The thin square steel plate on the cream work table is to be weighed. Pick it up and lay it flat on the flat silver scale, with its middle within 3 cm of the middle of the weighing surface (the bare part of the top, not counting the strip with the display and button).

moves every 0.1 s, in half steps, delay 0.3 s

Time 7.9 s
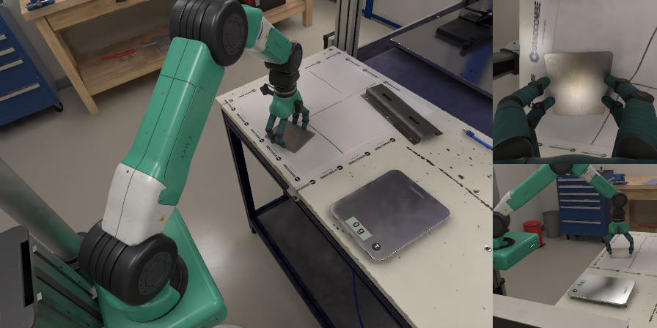C547 R507670432500600500569500572082t518455647i518553647m482553647r482458647e476561380

Rt500504499i500478499m500478499r500525495
Rt500504499i500477499m500477499r500527495
Rt500505500i500476499m500476499r500528495
Rt500506499i500474498m500474498r500530494
Rt500507499i500473498m500473498r500531493
Rt500508499i500471498m500471498r500532493
Rt500509499i500470497m500470497r500534492
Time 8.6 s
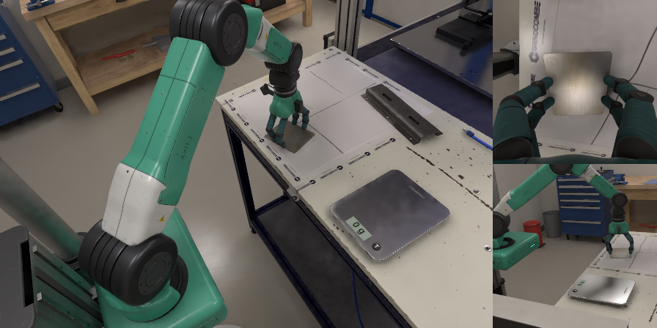C547 R507670432500600500569500572076t518460647i518552647m482552647r482457647e476561380

Rt500510499i500468497m500468497r500535492
Rt500511499i500467497m500467497r500537491
Rt500512498i500465496m500465496r500538490
Rt500513498i500464496m500464496r500539490
Rt500514498i500462495m500462495r500540489
Rt500515497i500461494m500461494r500542488
Rt500517497i500459494m500459494r500543487
Ri500458493m500458493r500544486
Rt500518497i500456493m500456493r500545486
Rt500520496i500455492m500455492r500547485
Ri500454491m500454491r500548484
Rt500522495i500452490m500452490r500549483
R498504499i500451490m500451490r500550482
R500494498t500523495i500450489m500450489r500551481
R499480496t500524494i500448488m500448488r500552480
R500454500500500500500t500526494i500447487m500447487r500553479
R500436500
R500450502
R500478500
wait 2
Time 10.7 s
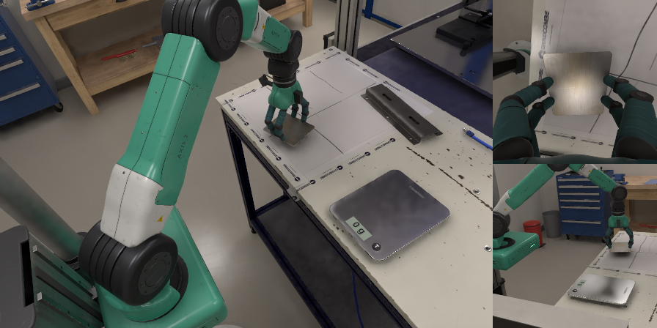C547 R507660432500600500569500572076t518460647i518552648m482552648r482457647e475558378

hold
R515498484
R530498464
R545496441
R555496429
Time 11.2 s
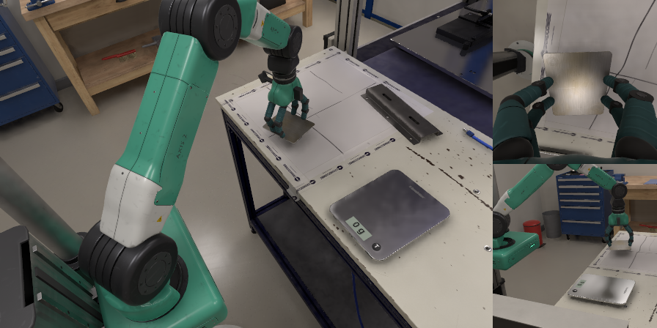C547 R507659432500600500569500572076t518460647i518552648m482552648r482457647e474556377

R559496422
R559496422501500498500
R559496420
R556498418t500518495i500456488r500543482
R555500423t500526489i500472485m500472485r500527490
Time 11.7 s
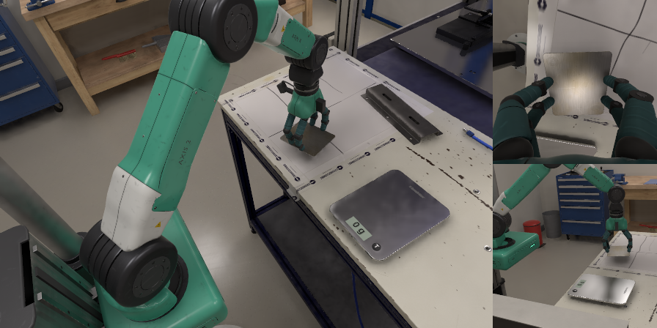C547 R521659415500600500569500572076t518460647i518552648m482552648r482457647e481553369

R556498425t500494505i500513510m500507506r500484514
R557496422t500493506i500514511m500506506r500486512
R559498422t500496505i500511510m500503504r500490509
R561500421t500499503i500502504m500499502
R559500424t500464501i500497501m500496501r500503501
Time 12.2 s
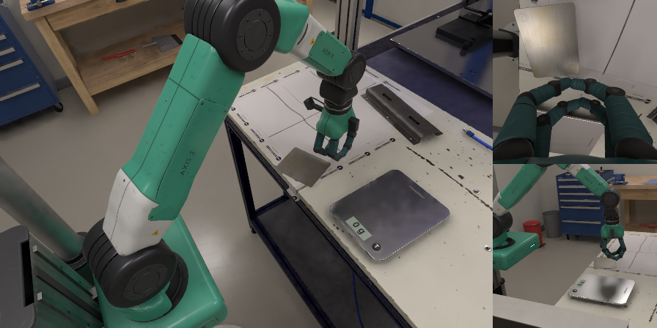C547 R536658395501600501569499572000t518487643i518503640m482512644r482498641e488550358

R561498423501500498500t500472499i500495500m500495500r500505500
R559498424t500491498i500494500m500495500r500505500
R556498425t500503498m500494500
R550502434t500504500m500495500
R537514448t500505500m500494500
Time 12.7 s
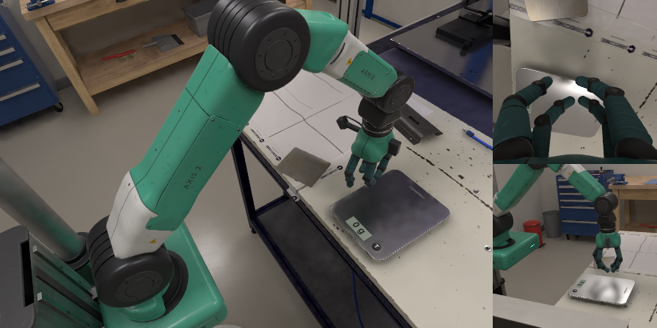C547 R552658375501600502569498572036t518456648i518508647m482512647r482493647e497550347

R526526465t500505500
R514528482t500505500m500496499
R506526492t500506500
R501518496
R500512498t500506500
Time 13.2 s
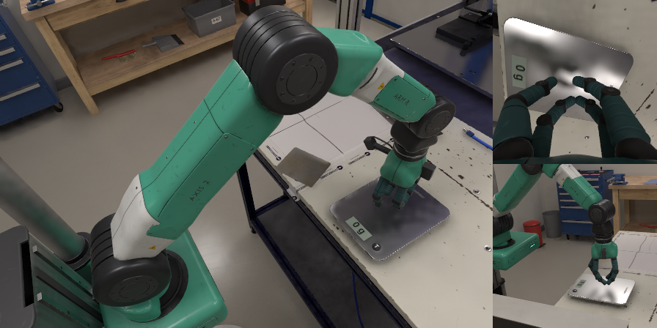C547 R562661362501600502569498572022t518466647i518504647m482507648r482494648e504554339

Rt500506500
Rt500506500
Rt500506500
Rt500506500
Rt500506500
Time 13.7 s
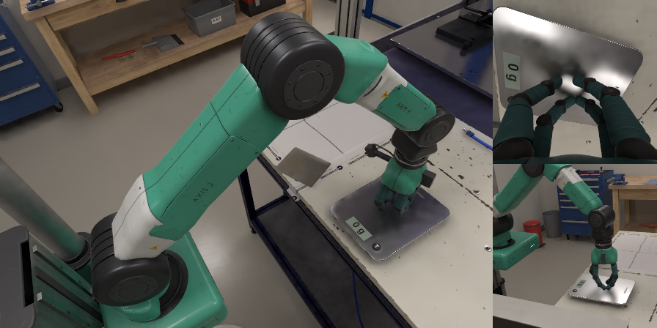C547 R563665361502600502569498572013t518475647i518504647m482507648r482494648e506556339

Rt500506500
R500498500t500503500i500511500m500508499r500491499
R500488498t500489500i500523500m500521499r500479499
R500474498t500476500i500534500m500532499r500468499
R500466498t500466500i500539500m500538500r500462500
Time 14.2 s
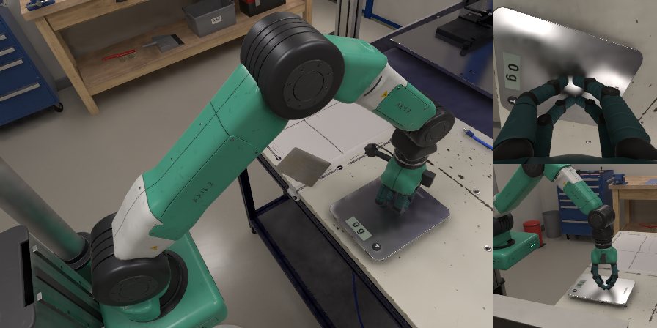C547 R563665361502600501569498572004t518484647i518504647m482507648r482493648e506556339

R500466500t500465499i500538499m500538499r500462499
R500478500r500473499
Rm500515499r500485499
R500498500
Ri500502500
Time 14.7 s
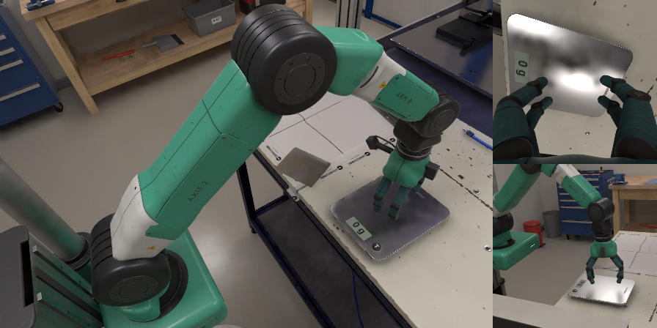C547 R563658361502600502569498572091t518446647i518552648m482552647r482448647e503553338

hold
hold
R484500512
R465500527500498500500
R445500544
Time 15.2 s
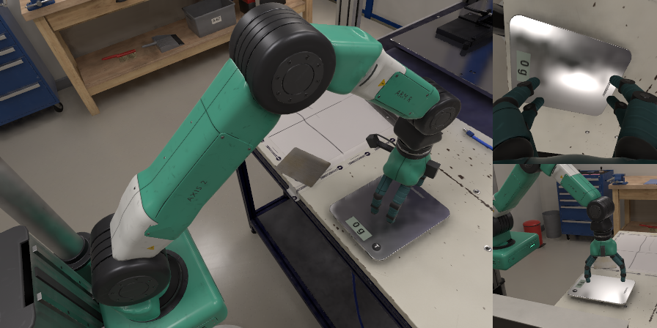C547 R563657361502600501569498572107t518439646i518561647m482562647r482439647e503552338

R435500555498496500500
R428500559
R424498558500498502500
R426498557500498502500
R426500559500496502500
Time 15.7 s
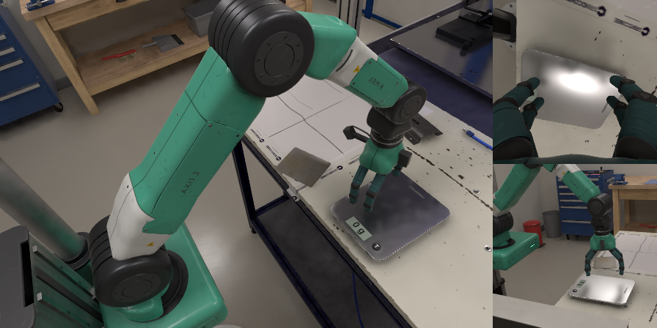C547 R551657370502600501568498574107t518439646i518561647m482562647r482439647e497549342

R423502564
R425506562499496502500
R430514558
R438520556500496502500
R448520550
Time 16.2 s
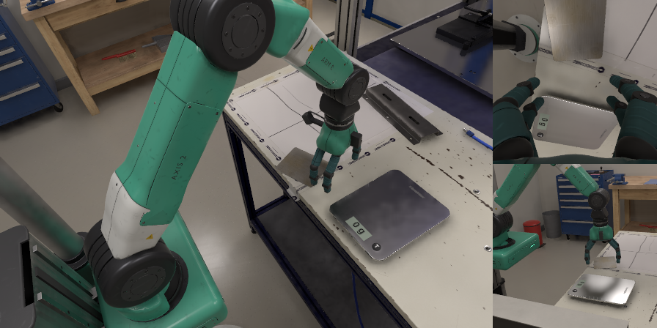C547 R531657385501600501566499575107t518439646i518561647m482562647r482439647e486544350

R457516542500498500500
R466512531500498500500
R475510523
R488506511500498502500
hold
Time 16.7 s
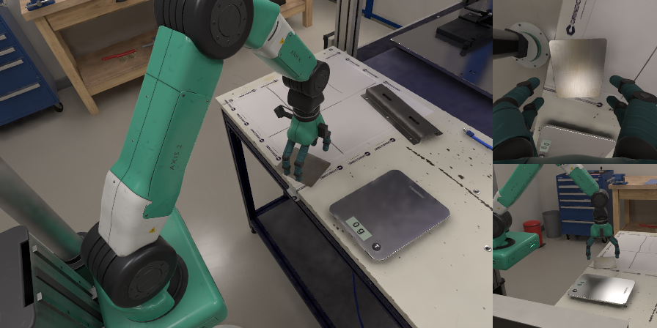C547 R516662398501600500564500577107t518439646i518561647m482562647r482439647e480545359

hold
R500498500
hold
hold
R500520500
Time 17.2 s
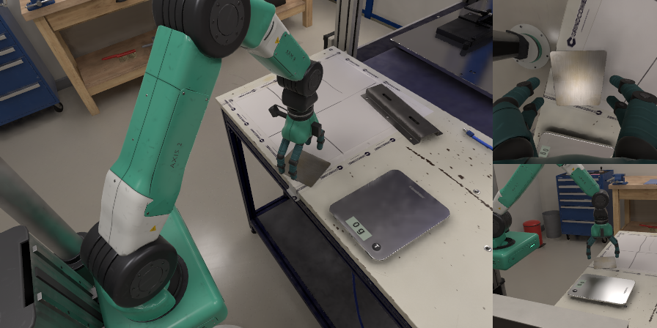C547 R514663400500600500563500578107t518439646i518561647m482562647r482439647e479546361

R500538502500502500500
R500540502
R500528502
R500514500
R500506500
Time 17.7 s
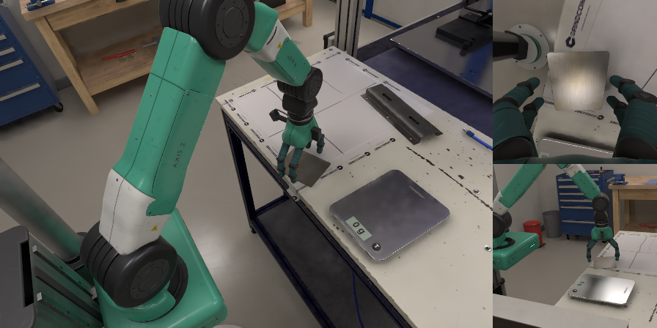C547 R514668400500600500564500577107t518439646i518561647m482562647r482439647e480548362

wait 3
Rt500506500i500495500m500495500r500505500
hold
Ri500495500m500495500r500505500
Ri500501500m500500501r500505500
Rm500501500r500505500
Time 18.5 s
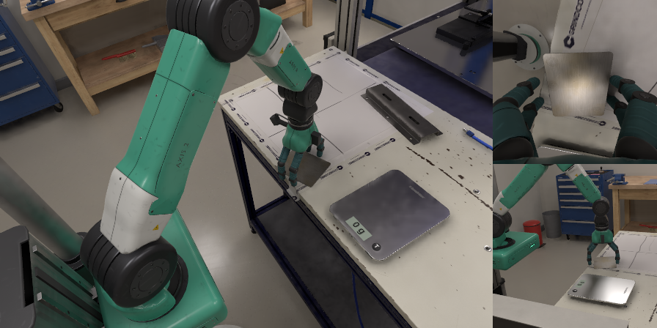C547 R514670401500600500564500577105t518440646i518561647m482561647r482439647e482550364

Rt500497500r500505500
Rr500505500
Rt500497500r500505500
Rr500505500
Rr500505500
Rr500505500
Rt500507501i500492501m500492501r500507500
Rt500509501i500489501m500489501r500509500
Rm500489501r500509500
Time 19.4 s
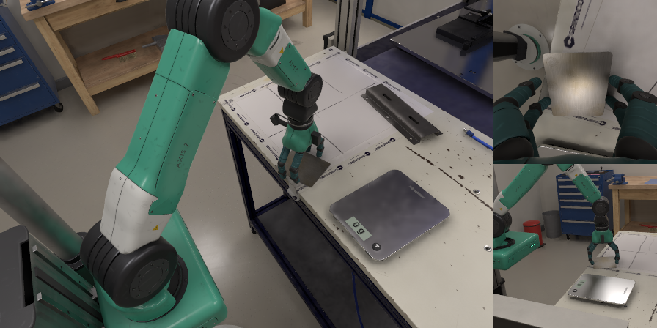C547 R514670400500600500564500577102t518441646i518560647m482559646r482451646e482550364

Rt500506500i500490501m500490501r500510500
Rt500505500i500491501m500491501r500510500
Rt500505499i500491500m500490500r500512499
Rt500505500i500490500m500489500r500514499
Rt500504500i500488500m500488500r500515499
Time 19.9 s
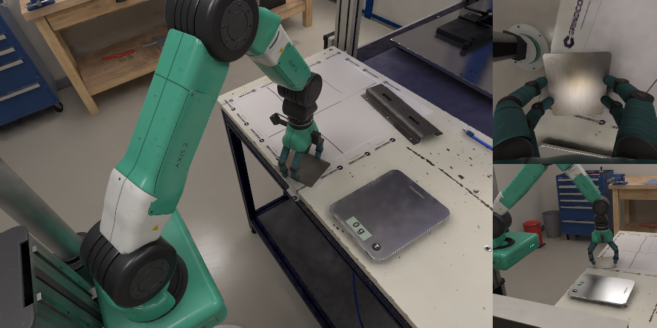C547 R514670401500600500564500577084t518451647i518551647m482551647r482456646e481549364

Rt500504500i500487500m500486500r500517498
Rt500504500i500485500m500485500r500519498
Rt500504500i500484500m500483500r500520498
Rt500504499i500482499m500482499r500522497
Rt500505499i500481499m500480499r500523497
Rt500506500i500479499m500479499r500525497
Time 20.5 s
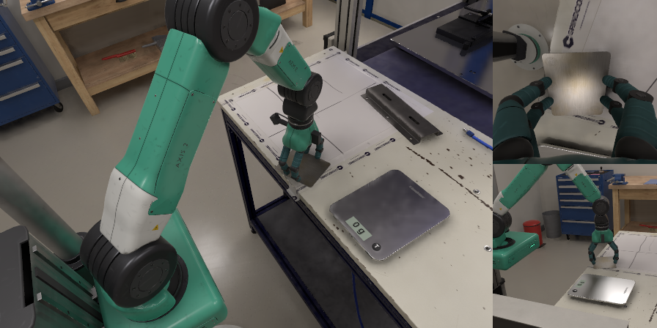C547 R514670401500600500564500577076t518458647i518550647m482550647r482455647e481549364

Rt500508500i500478499m500477499r500526496
Ri500476498m500476498r500528495
Rt500510499i500475498m500474498r500529495
Rt500511499i500473498m500473498r500531495
Rt500512498i500472497m500471497r500532494
Ri500470497m500469497r500534494
Rt500514498i500468496m500468496r500535492
Rt500515498i500467496m500467496r500536492
Rt500516498i500466495m500465495r500538491
Rt500517498i500464495m500464495r500539491
Rt500518497i500463494m500462494r500540490
Rt500519497i500461494m500461494r500542490
Rt500520497i500460493m500459493r500543489
Rt500521496i500458492m500458492r500544488
R498504499t500522496i500457492m500457492r500545487
R498494499t500523496i500456491m500455491r500547486
R498480499t500524495i500454490m500454490r500548485
R500454502t500525495i500453490m500453490r500549485
R500436502t500526495i500452489m500451489r500550484
R500450502t500527494i500450488m500450488r500551483
Rt500528494i500449487m500449487r500553482
Rt500529493i500448486m500448486r500554481
hold
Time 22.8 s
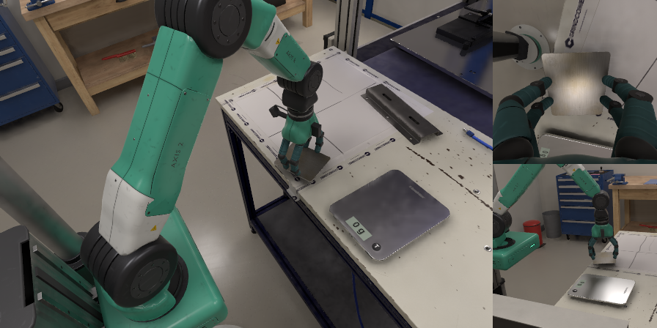C547 R514662401500600500564500577076t518458647i518550647m482550647r482455647e479546361

hold
R517498484
R537496466
R559494448
R572494439
